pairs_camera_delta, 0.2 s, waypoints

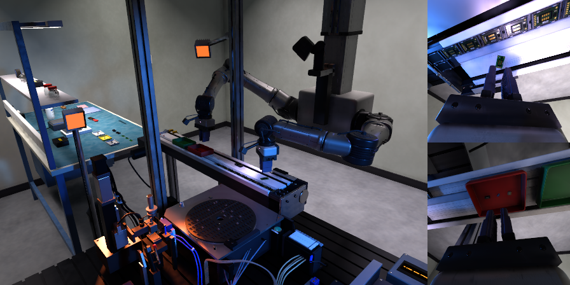R -46 -20 1508, -3 95 31, -64 -26 72, 12. L 207 100 1234, 4 93 37, -18 -35 92, 15. Base. Camera 771, -4 -93 -37

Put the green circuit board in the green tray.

R: position x=-6 y=+4 z=-5 rotation rx=-0.2 ry=+0.0 rz=+0.3 grip=-1 | L: position x=+0 y=+2 z=+1 rotation rx=+0.1 ry=+0.0 rz=+0.0 | base forward=+0 left=+0 turn_left=+0.0
